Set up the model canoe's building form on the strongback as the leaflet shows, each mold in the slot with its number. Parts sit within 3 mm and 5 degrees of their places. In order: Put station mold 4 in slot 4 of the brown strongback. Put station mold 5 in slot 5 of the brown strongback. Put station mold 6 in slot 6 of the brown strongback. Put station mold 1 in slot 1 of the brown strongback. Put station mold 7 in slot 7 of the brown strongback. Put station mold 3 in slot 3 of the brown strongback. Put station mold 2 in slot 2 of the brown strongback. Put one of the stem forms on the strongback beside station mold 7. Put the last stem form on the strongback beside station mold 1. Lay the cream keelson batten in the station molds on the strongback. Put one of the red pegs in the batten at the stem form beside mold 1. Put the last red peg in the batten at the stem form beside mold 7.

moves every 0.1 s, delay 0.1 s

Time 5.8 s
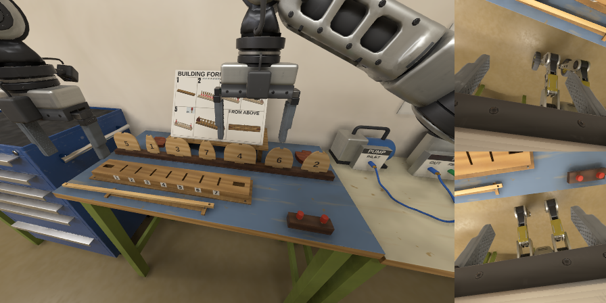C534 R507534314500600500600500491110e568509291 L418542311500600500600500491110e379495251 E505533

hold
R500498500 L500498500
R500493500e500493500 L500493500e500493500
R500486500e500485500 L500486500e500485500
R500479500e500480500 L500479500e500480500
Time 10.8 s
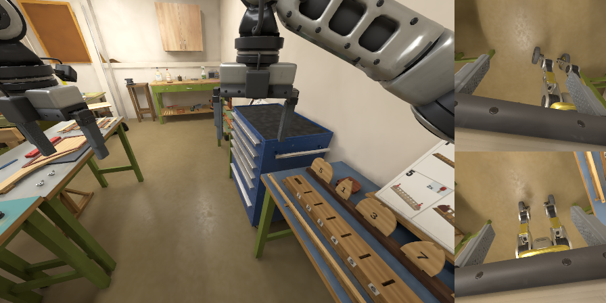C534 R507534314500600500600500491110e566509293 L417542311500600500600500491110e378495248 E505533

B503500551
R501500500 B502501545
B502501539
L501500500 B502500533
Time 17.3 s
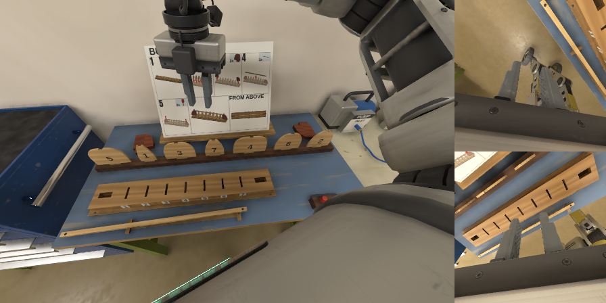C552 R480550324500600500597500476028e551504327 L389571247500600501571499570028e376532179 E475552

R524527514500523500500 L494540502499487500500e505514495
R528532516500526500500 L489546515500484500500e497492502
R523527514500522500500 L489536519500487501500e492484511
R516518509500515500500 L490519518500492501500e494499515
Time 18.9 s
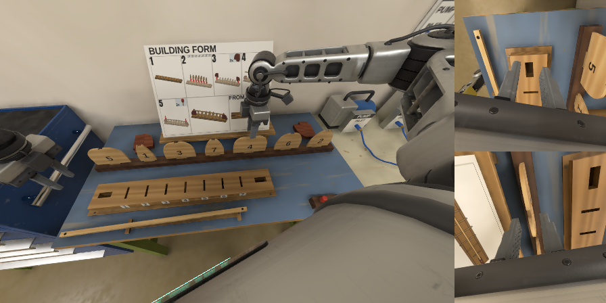C552 R516595345500600499513500401028e583525319 L382591303500600499511501599028e380553233 E475552

R501525500 L510479560501485500500
R499522499 L511482560501485500500
R500515500 L509500547501488500500
L505526526
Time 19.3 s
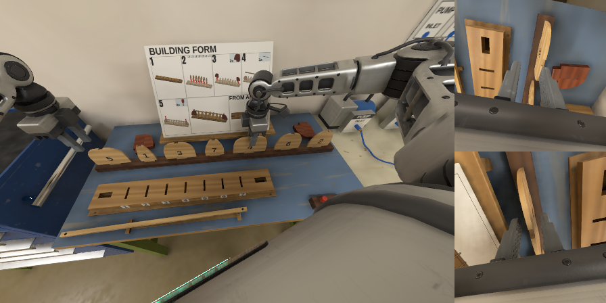C552 R517604345500600500512500401028e582528320 L386584325500600500492500600028e389546252 E475552

R500501499 L500539509501498500500
L499536502
L499529500
R500500500 L500525500
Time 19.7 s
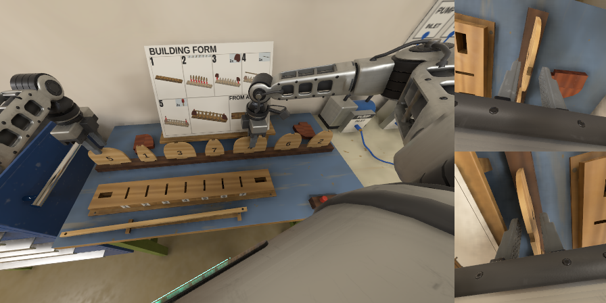C552 R517605345500600500512500401028e582529320 L386600329500600500488500599028e396549258 E475552

L499518500
hold
hold
hold
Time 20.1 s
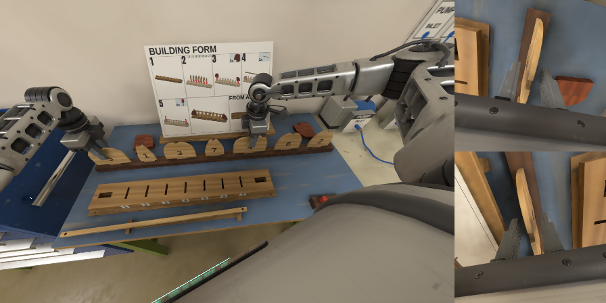C552 R517605345500600500512500401028e582529320 L386605329501600500488500599028e397551258 E475552

L500500500
R500500500500500500472
hold
hold
hold
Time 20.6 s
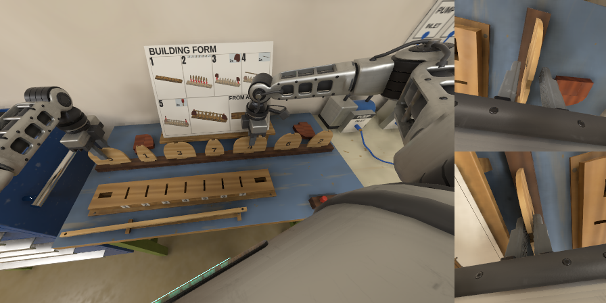C552 R517605345500600500512500401006e581529320 L386605329500600500488500599028e397551258 E475552

R500497500
R500488500
R499479499500499500500
R495475497500497500500
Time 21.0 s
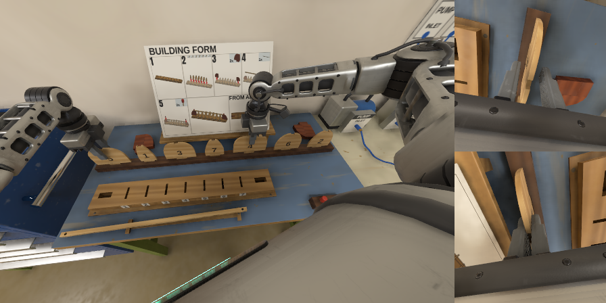C552 R517603345500600500512500401006e582528320 L386605329500600500488500599028e397551258 E475552

R488477492500492500500
R475486484500481500500
R463493477500472500500
R458496474500469499500e467496516
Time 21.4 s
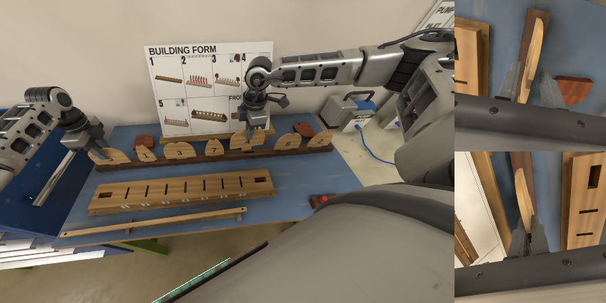C552 R509594340499600500532500405006e576525323 L386605329500600500488500599028e397551258 E475552

R457496472500468500500e463496516
R458496472499468500500e462496512
R458497472499468501500
R458497472500468501500
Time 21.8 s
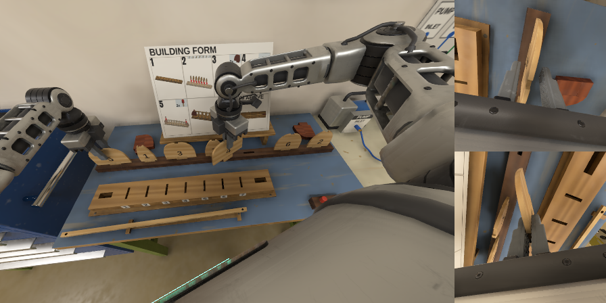C552 R493593329500600500569499427006e564524327 L386605329500600500488500599028e397551258 E475551

R458497472500468500500
R458498472500468500500
R458499471500468501500
R460499471500469501500
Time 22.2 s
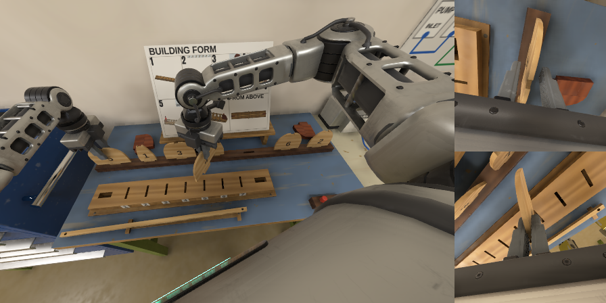C552 R475591316501600500595499468006e544524330 L386605329500600500488500599028e397551258 E475552

R465499474500472500500
R476505482500480500500
R486512490500489501500
R495514496
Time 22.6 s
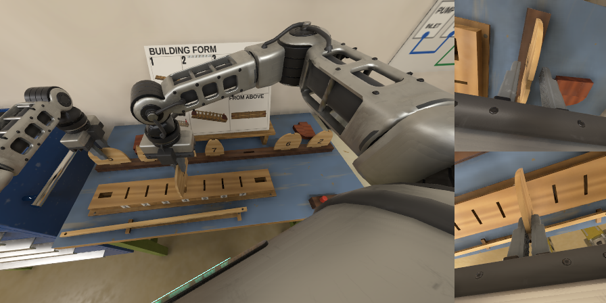C552 R460592305501600500600499508006e528525328 L386605329500600500488500599028e397551258 E475552

R499512500500499500500
R500507501
hold
hold
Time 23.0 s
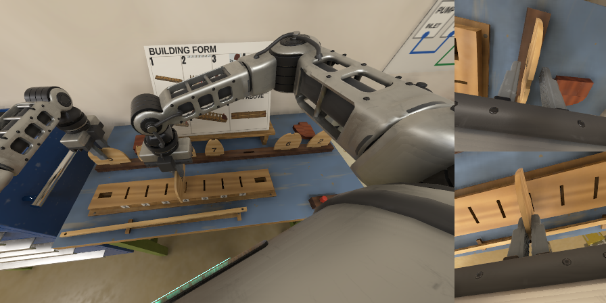C552 R459597304500600500599500512006e526528327 L386605329500600500488500599028e397551258 E475552

hold
R500501500
R501503500
R501504500
R500504500
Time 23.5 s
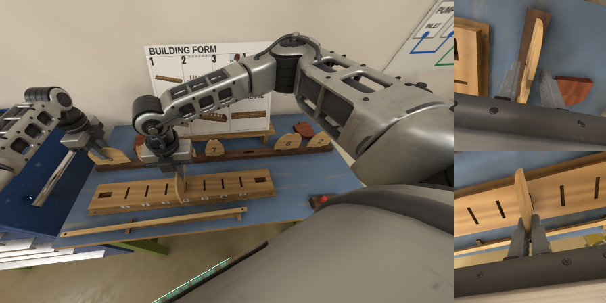C552 R459598304500600500599500512006e526529327 L386605329500600500488500599028e397551258 E475552

R500505500
R500505500
R500505500
R501505500
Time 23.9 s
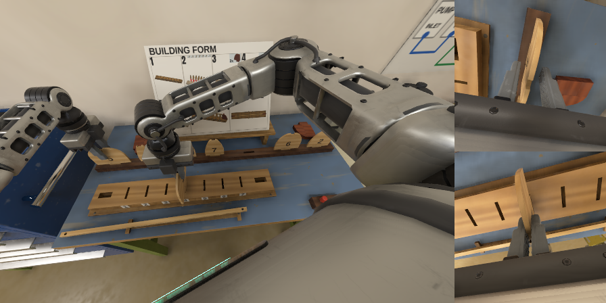C552 R459600304500600500599500512006e526530327 L386605329500600500488500599028e397551258 E475552

R501505500
R500504500
R500504500
R500504500
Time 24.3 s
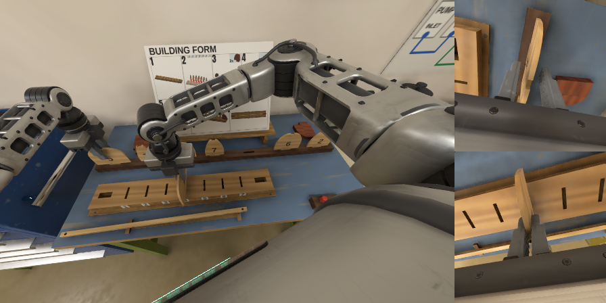C552 R459602304500600500599500512006e526531327 L386605329500600500488500599028e397551258 E475552

R500504500
R500505500
R500504500
hold
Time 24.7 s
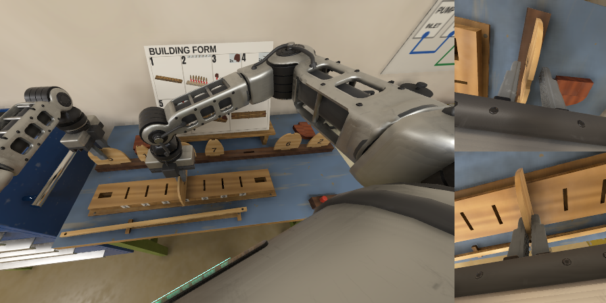C552 R459604304500600500599500512006e526532327 L386605329500600500488500599028e397551258 E475552

hold
R500500500500500500522 L500500500500500500472
hold
hold
hold
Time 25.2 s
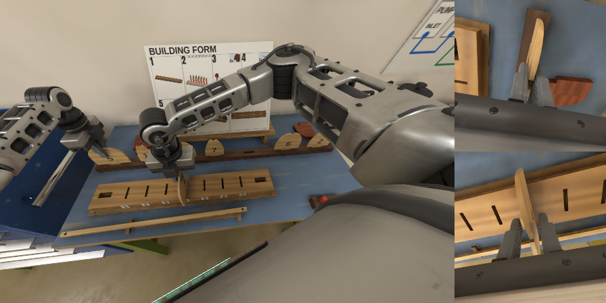C552 R459604304500600500599500512028e526532327 L386605329500600500488500599006e397551258 E475552

hold
R500491500 L500493500
R500478500e503485502 L500482500
R501464501e504477502 L503475499500502500500e497495499
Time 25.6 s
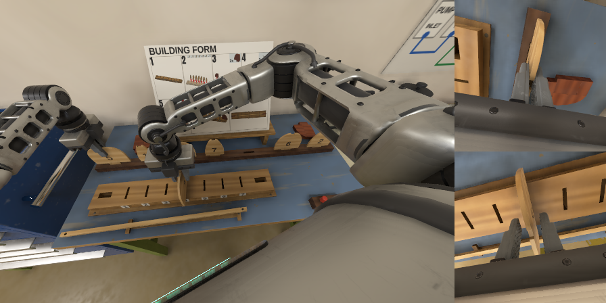C552 R459601304500600500599500512028e526531327 L386603329500600500488500599006e397551257 E475552

R503454502 L509473498500504500500e494491498
R518462509499507500500 L523476494500511500500e492495495
R539481517499518500500 L541480489500520500500e493502493
R554496524500525500500 L553484485499527500500
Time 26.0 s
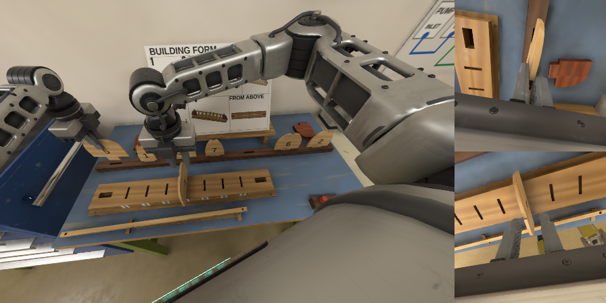C552 R465585307500600499600500504028e531522329 L393592327500600501501499600006e394548256 E475552

R560503526500527499500 L557483484499529500500e497497498
R559504527500528499500 L559483484499530500500e495483502
R557504527500528499500 L560483484499530499500e497476507
R557505526500527500500 L560484484499530499500e502477511
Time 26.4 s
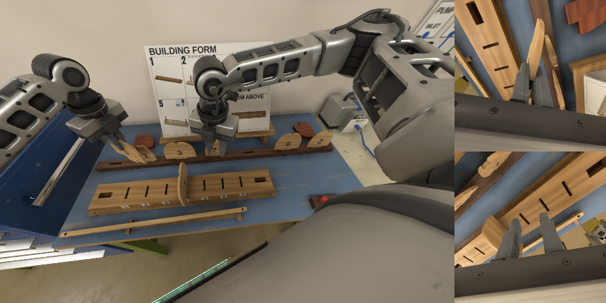C552 R489586319500600500593500464028e558521329 L418584321499600501543500590006e392546255 E475552

R558504526500527500500 L559484483499530499500e507478514
R558504525500527499500 L559483483499530499500e512481516
R558505525500527499500 L558482484500530499500e517480519
R557507526500527499500 L558483485500530499500e521478521
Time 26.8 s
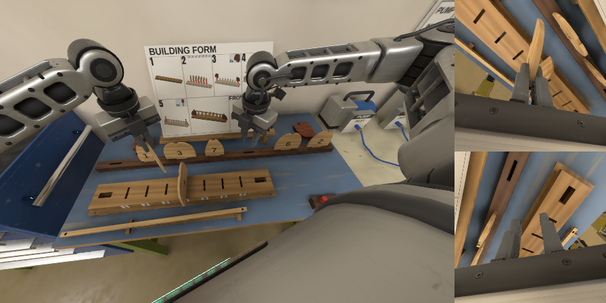C552 R515588330499600499571500429028e583522319 L443577314500600500578500562006e395537261 E475552

R557508526500527499500 L558484485499530500500e528483523
R557507526500527499500 L554492486499528500500e530492521
R558506526501527500500 L547504488500526499500
R552507523501524500500 L533524491500518499500
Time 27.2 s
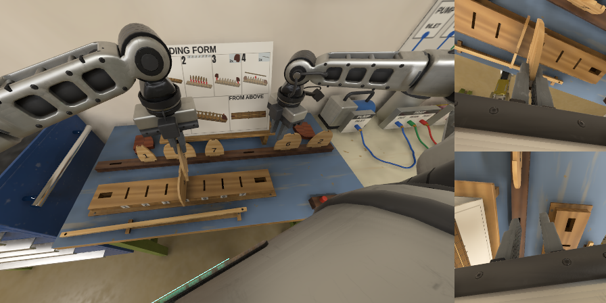C552 R539591342499600499536500407028e599524306 L467572308500600499597500523006e405530270 E475552

R541510519500519499500 L517544495500508500500
R524516512500512499500 L505548498
R509522505 L500539500
R502524501500501500500 L499526500
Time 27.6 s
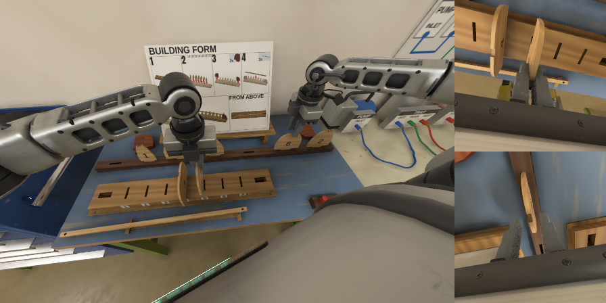C552 R555596349500600500512500401028e605526299 L474590306500600499599500511006e411538272 E475552

R500523500 L500517500
R499516499 L500510501
R500507499
R500501500
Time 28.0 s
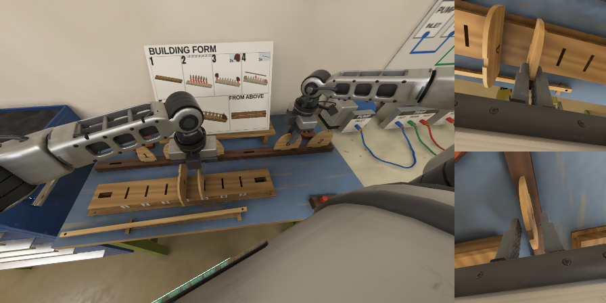C552 R555605349499600500512500401028e604527301 L474596306500600499599500512006e411543271 E475552

hold
L500500500
L501501500
L502504500
L502505500
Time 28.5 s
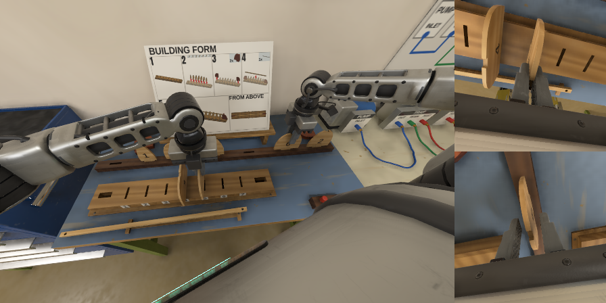C552 R555605349499600500512500401028e604527301 L475597306500600499599500512006e412543271 E475552

L501505500
L501505500
L501506500
L500505500
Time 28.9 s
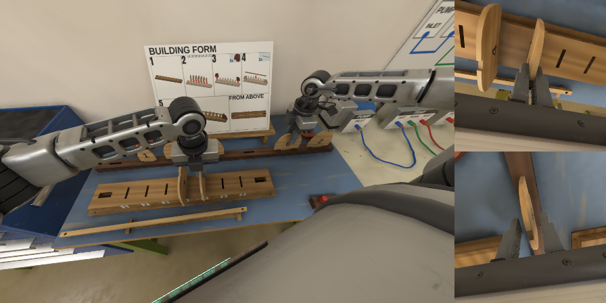C552 R555605349499600500512500401028e604527301 L475599306500600499599500512006e412544271 E475552

L500504500500500499500
L500505500
L500505500
L500505500
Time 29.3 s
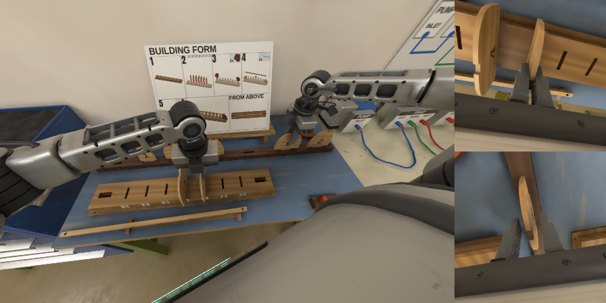C552 R555605349499600500512500401028e604527301 L475601306500600499599500512006e412545271 E475552

L500505500
L501505500
L501504500
L501503500
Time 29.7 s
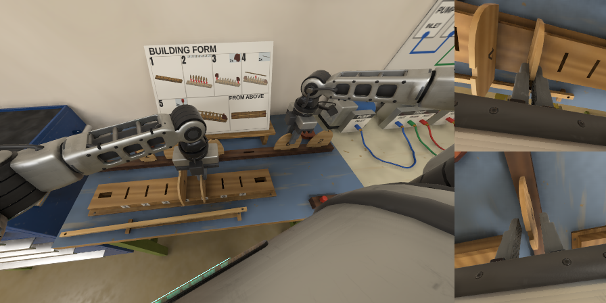C552 R555605349499600500512500401028e604527301 L475603306500600499599500512006e412546270 E475552

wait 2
L500500500
hold
L500500500500500500500
hold
R500500500500500500472 L500500500500500500522
hold
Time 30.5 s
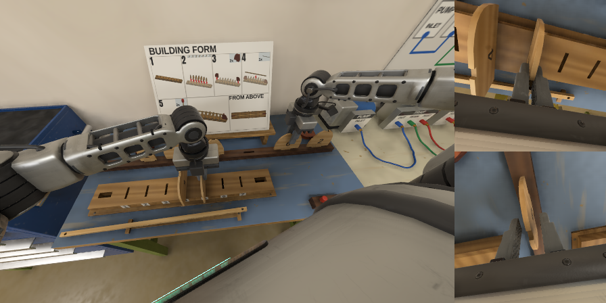C552 R555605349499600500512500401027e604527301 L475604306500600500599500512006e412547270 E475552

hold
hold
R500499500 L500499500
R500490500 L500489500
R500480500 L501476500
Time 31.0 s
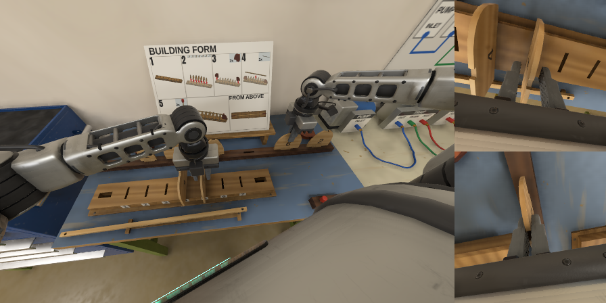C552 R555605349499600500512500401006e604527301 L475603306500600499599500512028e412547270 E475552

R497476497500497500500 L500464500
R490477493500493500500 L498457501500498500500
R476485485500484500500 L486466506500489500500
R462493478500474500500 L473482513500479500500
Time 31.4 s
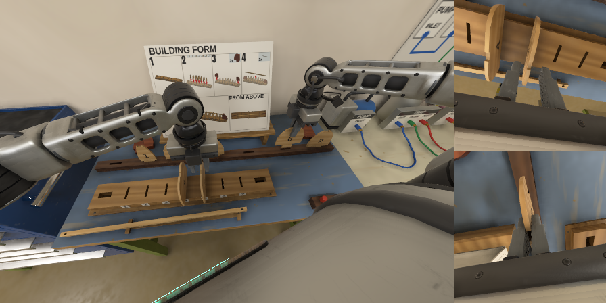C552 R551594347499600500520500402006e604526300 L474587307500600500599500515028e410539271 E475552

R455498472500469499500 L465496517500472500500
R454497469500468500500 L462504519500469500500
R454497468499468501500e480497522 L461506520500468500500e484500490
R454497469499467500500 L460506520500468500500e486499491
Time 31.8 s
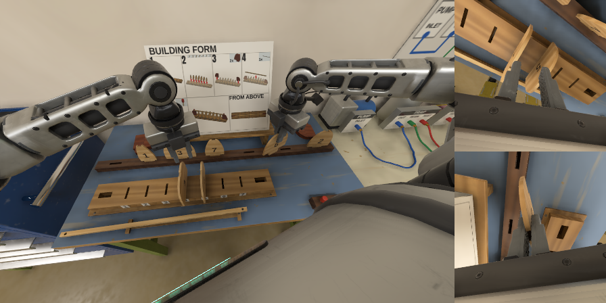C552 R535593336500600500557500418006e600526305 L461585313501600500587500549028e405539268 E475552

R453496471500467500500 L459506519500468500500e487500491
R453497471500468500500 L459506518500468500500
R453496471499468500500 L459506519500468501500
R452496470499468501500 L459506520500468501500
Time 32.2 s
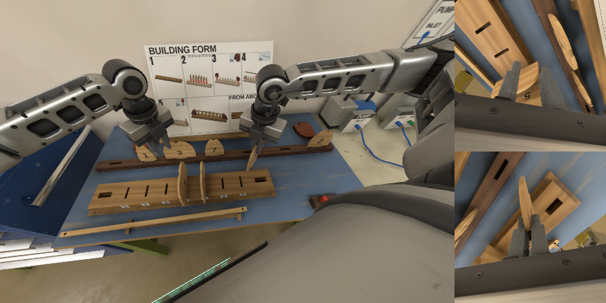C552 R515591323500600500589500455006e586525317 L443588321501600500554500584028e399539264 E475552

R453497472499469501500 L459506520501469500500
R457499474500471501500 L460507519501469500500
R469504481500479501500 L466510516500473501500
R483511489500488500500 L474514513500479501500
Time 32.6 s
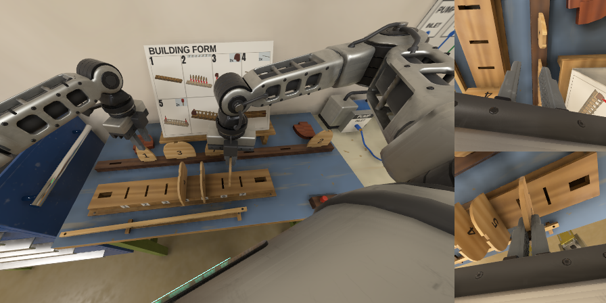C552 R495590310500600499600500500006e564525327 L425590329501600500508500600028e398540263 E475552

R494514495500495500500 L486519508501489500500
R499513499 L496524502501497500500e502508500
R501508500 L501525500
R501503501500500500500 L501521500
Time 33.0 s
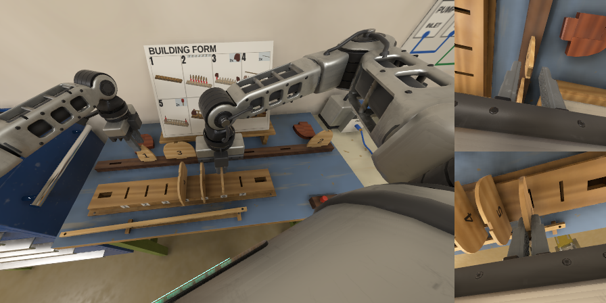C552 R490596307500600500599500512006e558528329 L418599333500600500488500599028e399542263 E475552

L500513500500500500500
L500505500
hold
hold
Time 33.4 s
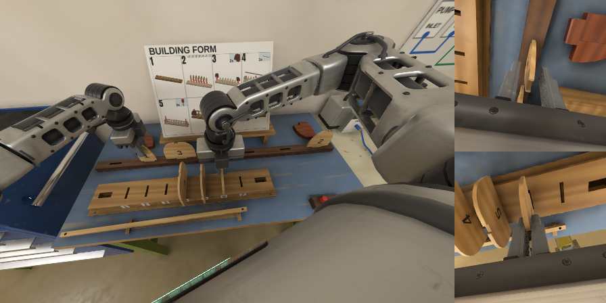C552 R491596307500600500599500512006e558528328 L418605333500600500488500599028e400545263 E475552

hold
R500502501
R501504502
R501504502
R501504501
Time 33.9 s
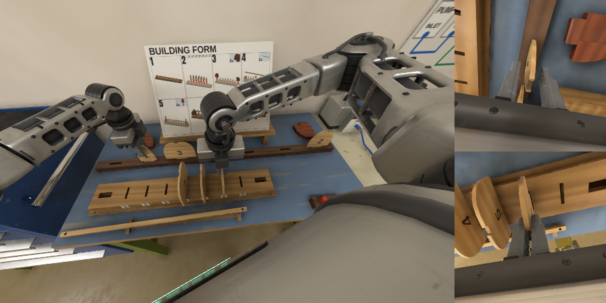C552 R491597307500600500599500512006e558529328 L418605333500600500488500599028e400545263 E475552

R500504500
R500505500
R500505500
R500505500
